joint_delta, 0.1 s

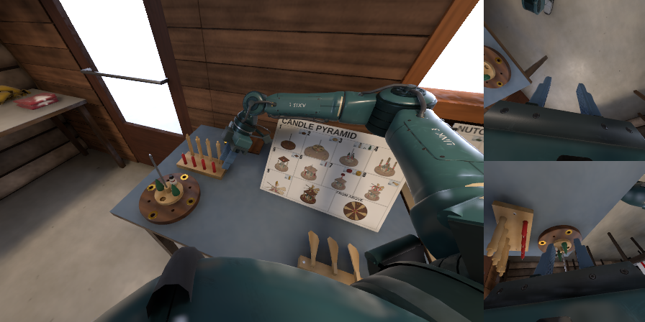R joints 92 39 -99 90 -65 62 137, 498 -85 178, -4 50 -86, -100 4 7, 36. L joints 25 106 -17 110 107 -93 27, 328 469 284, 0 0 -100, -20 98 0, 50. Torso joints 396. Base. Head -17 43. Camera 108 -25 548, 69 -21 -69, -29 -96 0

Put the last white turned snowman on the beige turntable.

R516588509531531542506500 L500500501501500500501500 B500500500 E499500
